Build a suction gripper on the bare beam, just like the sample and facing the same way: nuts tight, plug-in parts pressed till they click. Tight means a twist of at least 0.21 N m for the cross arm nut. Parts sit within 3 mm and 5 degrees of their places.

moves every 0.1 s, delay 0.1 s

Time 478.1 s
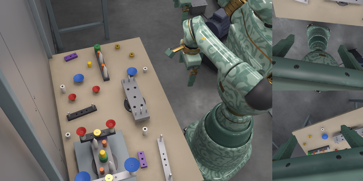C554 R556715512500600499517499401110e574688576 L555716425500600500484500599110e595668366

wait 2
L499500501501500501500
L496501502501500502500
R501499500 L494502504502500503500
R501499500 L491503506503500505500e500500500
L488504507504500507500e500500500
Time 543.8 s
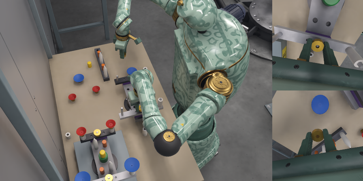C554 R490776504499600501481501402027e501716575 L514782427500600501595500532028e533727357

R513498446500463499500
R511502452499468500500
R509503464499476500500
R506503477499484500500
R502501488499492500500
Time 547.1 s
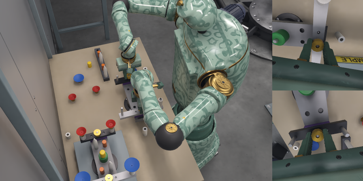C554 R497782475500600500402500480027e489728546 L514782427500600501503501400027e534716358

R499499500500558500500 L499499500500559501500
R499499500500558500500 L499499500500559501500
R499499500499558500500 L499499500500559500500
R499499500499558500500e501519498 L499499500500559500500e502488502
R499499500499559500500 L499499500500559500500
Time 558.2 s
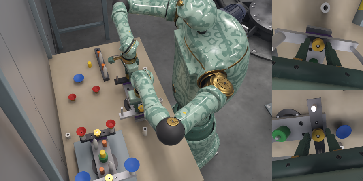C554 R497783475499600501451499587038e489727546 L514783427500600500406501466038e534711359

R501500500500442500500 L501500500500443500500
R501499500500443500500 L501499501500443500500e500506498
R501499500500443500500 L501499501500443500500
R501500501500442500500 L500500500499442500500
R500500500500442499500e501493500 L501500500499442500500
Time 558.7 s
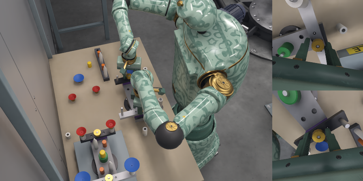C554 R497783475499600501400499497038e490719545 L514782427500600501485501401038e534716358

R500499500500443499500 L501500500499442500500
R501500500501443500500 L501500500500442500500
R501500500500442500500 L501500500500443500500
R501499500500442499500 L501500500499443500500
R501499501500443499500 L500500501499443500500
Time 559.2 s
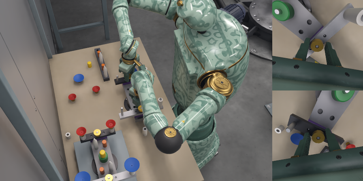C554 R497783475499600501456501410038e491714544 L514783427500600501581501441038e534722357

R500500501500442500500 L500500501499442500500
R500500500500445500500 L501500500500445500500
R501499500501455500500 L501499500500456500500e500507500
R501499500500467500500 L500499500500467500500
R500499500500479500500 L500500501500479500500
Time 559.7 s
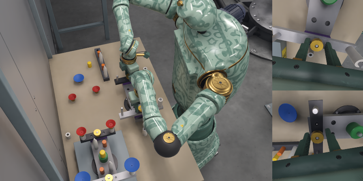C554 R497783475499600501552501415038e492709543 L514783427500600501593500536038e533728357

R500500500500488500462 L500500501500488500462
L501500500500495500500
R501500500500499500500
R502499499
R502499499500505499500 L502500501500506499500
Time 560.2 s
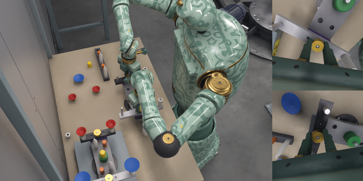C554 R497783475499600501569502428027e492708543 L514783427499600501583500556027e533729357

R502499499500526500500 L502500501500526499500
R502499499500546500500 L502500500500546500500
R502499499500555500500 L502500500501556500500
R502499499500557501500 L502500500501557500500
R501499499500558501500 L502500500500557500500e500485502
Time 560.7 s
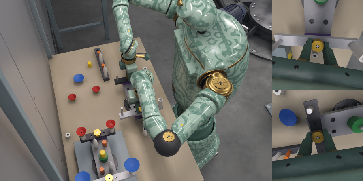C554 R497783475500600501521501402027e492710543 L514783427500600501600500502027e533726357

R501499500500558501500 L502500500500557500500
R501499500500558501500 L502500500501556500500
R501499500500557501500e498512502 L501500500500556500500
R501499500500557501500 L501500500500556500500
R502499501500556501500 L501499500501556500500
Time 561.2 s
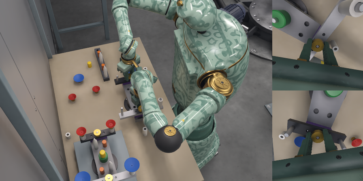C554 R497783475500600501424501435027e490716545 L514783427500600500550500414027e533719358

R502499501500556501500 L501499500501556500500
R502499501500557501500 L501499500500556500500
R502499501500557501500 L501499500501556500500
R502499501500557501500 L501499500501557500500
R502498501500557501500 L501499501501557500500
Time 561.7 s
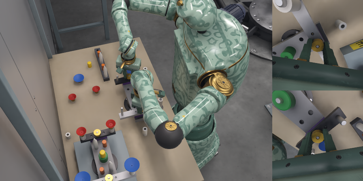C554 R497783475500600501406500534027e490722546 L514783427500600500450500413027e534715359

R503498501500557501500e499506500 L501499501501556500500e501488503
R503498501500557501500e499516500 L501499501501556500500
R503498500500557500500 L501499501501556500500
R503498500500557500500 L501499501501556500500
R503498500500557500500 L501499501501557500500
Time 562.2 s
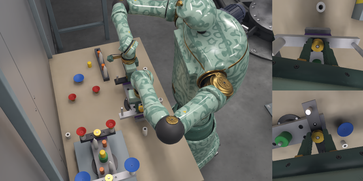C554 R497783475499600501483499599027e489730546 L514783427500600500400500501027e534709360

R503498500499557500500 L501499501500556500500
R503498499499557500500 L501499501500556500500
R502498499499557500500 L501499501500556500500
R502498499499556500500 L501499501500556500500
R502498499499556500500 L501499500500556500500
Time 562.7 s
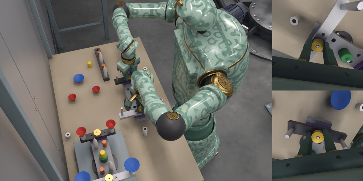C554 R497783475499600502578499562027e490738545 L514783427500600500452500588027e535705361

R502498499499551500500 L501499500500551500500
R501498499499531501500 L501499500500531500500
R501498499499511501500
hold
hold
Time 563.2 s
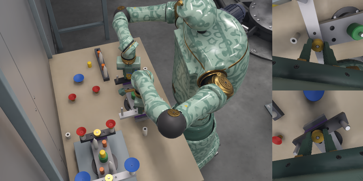C554 R497784475500600502600500498027e490744544 L514783427499600500519500598027e535703362

R501498499499500500511 L501499500500500500511
hold
hold
hold
R500500500500494500500 L500500500500495500500
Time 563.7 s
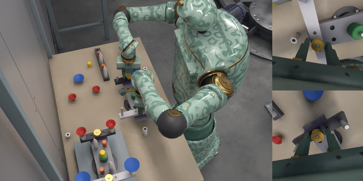C554 R497783475500600501600500498038e490744544 L514783427499600500519500598038e535703362

R500500500500473501500 L501500500500474500500e500500500
R501500500500453501500 L501499500500453500500
R501499500501444500500 L501499500500444500500
R500499500501442500500 L500500500500442500500
R500499500500443500500e499486502 L500500500500442500500
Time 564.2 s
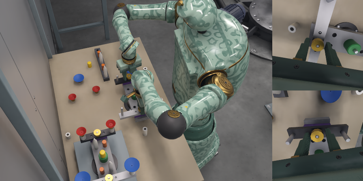C554 R497783475499600502584500554038e489738545 L514783427500600500462500592038e535705362

R501499501500443500500 L501500500500442500500
R501500500500442500500 L501499501500443500500
R501500500500442500500 L501499500500443500500
R501499500500443499500 L501500500500443500500e500507497
R501499500501443499500 L501500501500443500500
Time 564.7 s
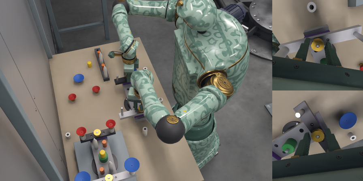C554 R497783475499600501491499600038e489730546 L514783427500600500400500509038e534710360

R500499500500442500500 L501500501500442500500
R501499500500442500500 L500500500500442500500
R501500501500443500500 L501500500499443500500
R501500500500443499500 L500499500499443500500e499506499
R500499500500443499500 L501500500500442500500
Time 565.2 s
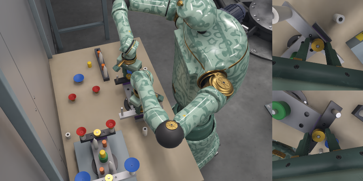C554 R497783475499600501408499539038e490722545 L514783427500600500445501416038e534715359

R500499500500442500500e501492500 L501500500500442500500
R501500500500442500500 L501500500499443500500
R501500501500442499500 L500499501499443500500
R501499501500443499500 L500499501500443500500
R501499500500443500500 L501500500500443500500
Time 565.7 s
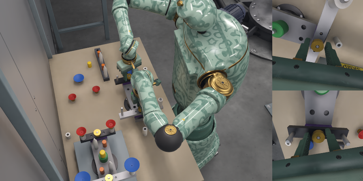C554 R497783475500600501422500437038e490716545 L514783427500600501548500412038e534720358

R501500500500442500500 L501500500499442500500
R500500500500442500500 L501500500499442500500e499509500
R500500500500443499500 L501500501500443499500
R501499500501445499500 L501500501500445500500
R501499500501455500500 L501500500499455500500
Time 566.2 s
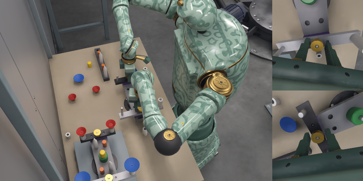C554 R497783475500600501519501402038e492711544 L514783427500600501600500501038e533726357

R500500500500467500500 L500500500500467500500
R500500501500479500500 L500500500500479500500
R501499500500488500462 L500499500500488500462
R501499500500495500500 L501499500500495500500
hold
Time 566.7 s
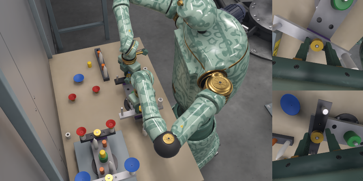C554 R497783475499600501568501427033e492708543 L514783427499600501584500555030e533730357

hold
R502500499500505500500 L502500501500506499500
R502500499500526500500 L502500501500526500500
R502500499499546500500 L502500501500547500500
R501499499499555501500 L502500501501556500500e501485499
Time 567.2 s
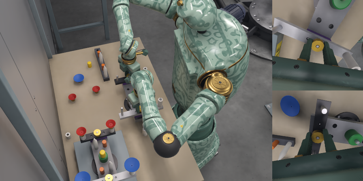C554 R497783475499600502557502418027e492708543 L514783427500600500591500542027e533729357

R501499499500558501500 L502500501501557500500
R501499499500558501500 L502500500500557500500
R501499500500557501500 L502500500500557500500
R501499500500557501500 L502500500501557500500
R501499500500556501500 L501500500501557500500
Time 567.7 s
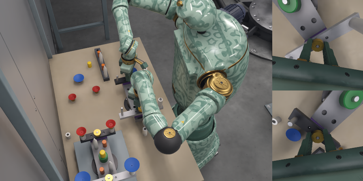C554 R497783475500600501457501410027e491713544 L514783427500600500582500443027e533722357

R501499501500556501500 L501500500501557500500
R501499501500557501500e498514503 L501500500501557500500e501487502
R501499501500557501500 L501500500501556500500
R502499501500556501500 L501499500501556500500
R502499501500556501500 L501499500501556500500
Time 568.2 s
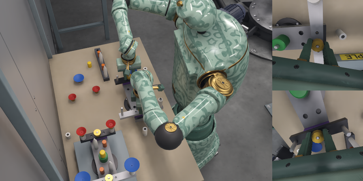C554 R497783475500600501400500493027e490720545 L514783427501600500489500401027e534716358

R502499501500557501500 L501499500501556500500
R502499501500557501500 L501499500501556500500
R503499501500556501500 L501499500501556500500
R503499501500556500500 L501499501501557500500
R503499501500556500500 L501499501501556500500e502488502
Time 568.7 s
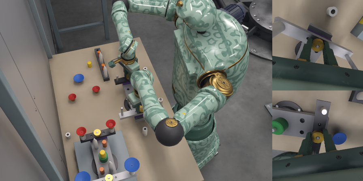C554 R497784475499600501445499584027e489726546 L514783427500600500408500460027e534712360

R503498500500556500500 L501499500501556500500
R503498500500556500500 L501499500501556500500
R503498500500557500500 L501499500501557500500
R503498499499557500500 L501499500500556500500
R503498499499556500500 L501499500500556500500
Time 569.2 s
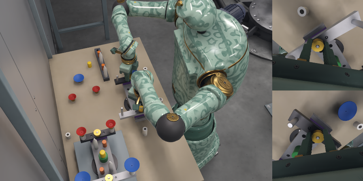C554 R497784475499600502546499589027e489734546 L514783427500600500420500560027e535707361

R502498499499556500500 L501499500500556500500
R502498499499556500500 L501499500500557500500
R502498498499551500500e502519496 L501499500500551500500
R501498498499531501500 L501499500500530500500
L501499500500511500500
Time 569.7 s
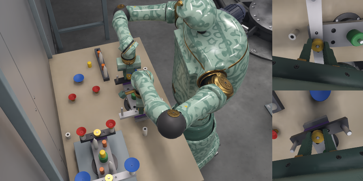C554 R497784475500600502600500507027e490743545 L514783427500600500510500599027e535704362

hold
hold
R501499500500500500500
hold
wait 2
R501499500500500500511 L501499500500499500511
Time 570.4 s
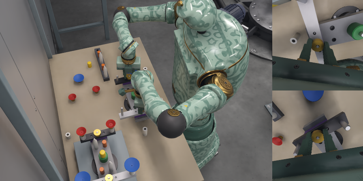C554 R497784475500600502600500497027e490744545 L514783427500600500520500598027e535703362

hold
hold
hold
R500500500500497500500 L500500500500498500500
R500499499500477500500 L500500500500478500500
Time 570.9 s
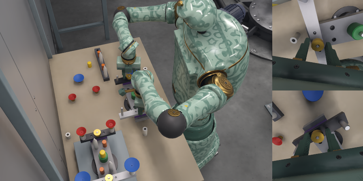C554 R497784475500600502600500497038e490744545 L514783427500600500519500598038e535703362

R500498498500454500500 L501499500500455500500
R501499499500443500500 L501499500500444500500
R501499500500441500500 L501500500500442500500
R501499500500441500500 L500500500500441500500
R501499500500442500500 L500500500500441500500
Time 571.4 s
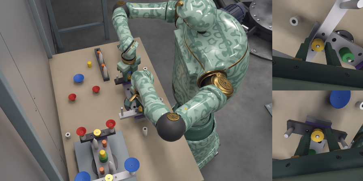C554 R497783475499600502565499576038e489736545 L514783427500600500437500577038e534707361

R500500500500441500500 L501500500500441500500e499507499
R500500500500441500500 L501499501500442500500
R501499500500441499500 L501500500500442500500
R501499500500442499500e501489500 L501500500500441500500
R500499500500442500500 L501500500499441500500
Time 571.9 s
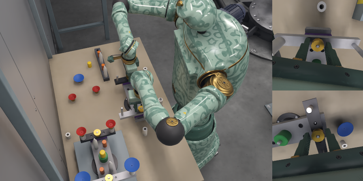C554 R497784475499600501461499592038e489727545 L514783427500600501402501478038e534711359

R500500501500441500500 L501499501499441500500
R501500501500441499500 L501500501500442500500
R501499500500441499500 L501500500500442500500
R501499500500442500500 L500500500499442500500
R501500500500442500500 L500499500499441500500e499507499
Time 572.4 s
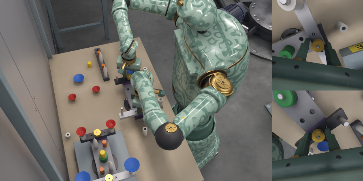C554 R497783475499600501400499506038e490720545 L514783427501600501476501403038e534717358

R501500500500441499500 L501500500499441500500
R500499500500441499500 L501500500500441500500
R500499500500441499500 L501500500500441500500
R501500500500443500500 L501499500499443500500
R501500500500452500500 L500500501499453500500
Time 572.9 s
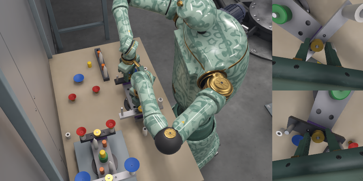C554 R497784475500600501449501414038e491714544 L514783427500600501576501435038e534722357

R501499500500464500500 L500500501500464500500
R500499500500477500500 L500500500500477500500
R500499501500486500462 L501500500500487500462
R501500501 L501499500500494500500
R501500500 L502499500
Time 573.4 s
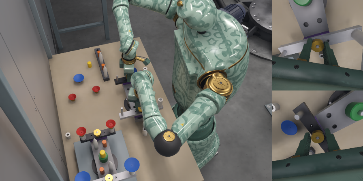C554 R497783475499600501498501400027e491711544 L514783427499600501598501480027e533726357

R501500500501500500500
R501500500500502500500 L502499500500503499500
R501500500500520500500 L502499500500520499500e500490501
R501500500500541500500 L502499500500541500500
R501500500500551500500 L502499500500552500500
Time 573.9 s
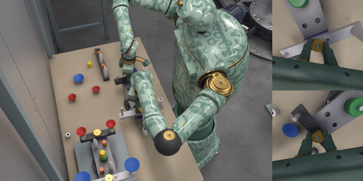C554 R497783475499600501478501403027e491711544 L514783427500600501592501461027e533725357

R501500500500553500500e497514503 L501499500500553500500
R501500500500553500500 L501499500500554500500
R501500501500553500500 L501499500500554500500
R501500501500553501500 L501499500500553500500
R501500501500554501500 L501499500500553500500
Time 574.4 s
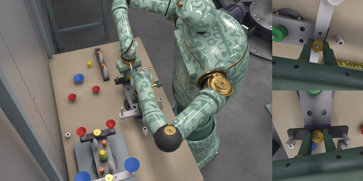C554 R497784475500600501406500465027e490717545 L514783427500600500518500402027e533720358

R502499501500553501500 L501499500501553500500
R502499501500553501500 L501499500501553500500e502487502
R502499501500553501500 L501499500501553500500
R502499501500553501500 L501499500501553500500
R503499501500553500500 L501499500501553500500
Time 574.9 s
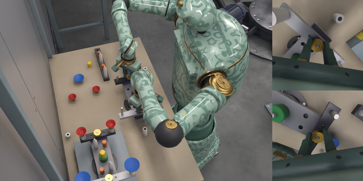C554 R497784475499600501420499560027e489723545 L514783427500600500427500432027e534714359

R503499501500553500500 L501499501501552500500
R503499501500546501500 L501499501501546500500
R503499500500538501500 L501499501501539500500
R503499500500530500500 L501499501500531500500
R503499500500525500500 L501499501500524500500
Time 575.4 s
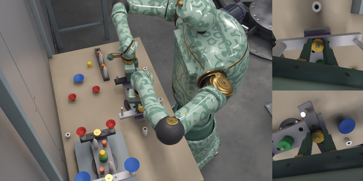C554 R497784475499600501492499600027e489729546 L514784427500600500400500510027e534710360

R503499500500521500500 L501499501500521500500
R503499499500520500500 L501499501500521500500
R503499499499520500500 L501499500500521500500
R503499499499521500500 L501499500500520500500
R503499499500521500500 L501499501500520500500
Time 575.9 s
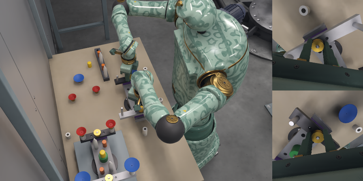C554 R497784475499600501532499595027e489732546 L514784427500600500413500548027e534709360

R503499499500520500500 L501499501500520500500
R503499499499516500500 L501499500500516500500
R503499499499511500500 L501499500500511500500
R503499499499508500500 L501499500500508500500
R503499499500507500500 L501499500500507500500
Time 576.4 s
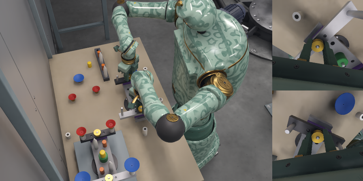C554 R497784475499600501558499582027e489734546 L514784427500600500430500571027e534708361

R501499500500498500500 L501499500500498500500
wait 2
R501499500500499500500
hold
L501499500500502500500
L501498500500510500500
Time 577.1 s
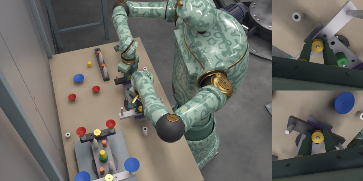C554 R497784475499600501558499581027e489735546 L514784427500600500429500571027e534708361

L502498500500518500500
L502498500501521500500
L502498500501520500500
L502498500500516500500
R501499500500500500500 L501499500500495500500
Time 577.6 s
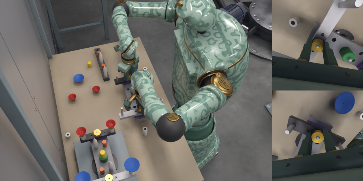C554 R497784475499600501558499582027e489735546 L514784427500600500451499587027e535707361

hold
hold
hold
hold
R501499500500500500511 L501499500500499500511
hold
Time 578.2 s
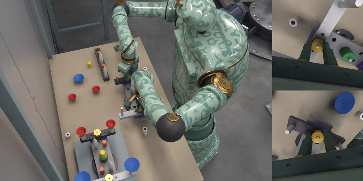C554 R497784475499600501558499582027e489735546 L514784427500600500448499585027e534707361

hold
hold
hold
hold
R501495500 L500495500
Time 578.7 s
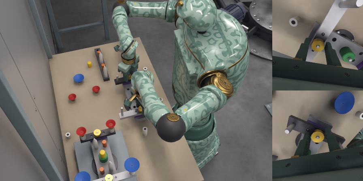C554 R497784475499600501558499582038e489734546 L514783427500600500447500585038e534707361

R500483500 L500483500
R498470502 L500468500
R493458506500499500500 L500454500
R482460514500497500504 L492451498500500501500
R467478524500495500500 L472465493498500503500
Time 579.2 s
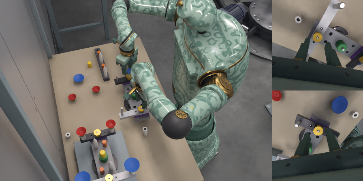C554 R495769477499600501557500582038e489727547 L513768426499600500447499585038e538701360

R455497532501494500500 L454483488497500504504
R450505535501494500500 L444499485496500505500
R451507535500494500500 L442507484496500506500
R452507535500493500500 L442510483496500506500
R452507535500493500500 L441511483496500507500
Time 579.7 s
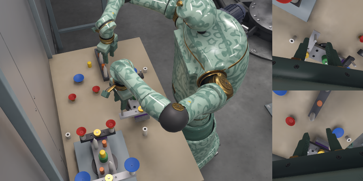C554 R470768494500600501547500588042e493721561 L487763420491600495447499585042e536697364

R451507534500494501500 L440511483496500507500
R453511533500494501500 L441510483496500507500
R457520531501494501500 L441510483495501507500
R466531524501495501500 L441510483495501507500
R482543513 L441510484496500508500
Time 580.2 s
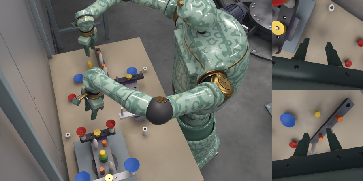C554 R446775512500600500537500593042e495723565 L456769411481598489448500585042e525703374

R494546504 L443513484496500508500
R500536501500500501500 L450522486496500507500
R501522500 L461533489497501505500
R501509500 L479544493498501503500
R501502499 L493545497
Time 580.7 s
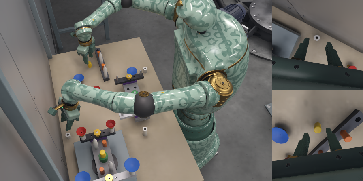C554 R442793515499600501535500594042e494733564 L430781404473595484448499585042e513716389

L499535499499500502500
L500522500
L500510500
hold
L501500500
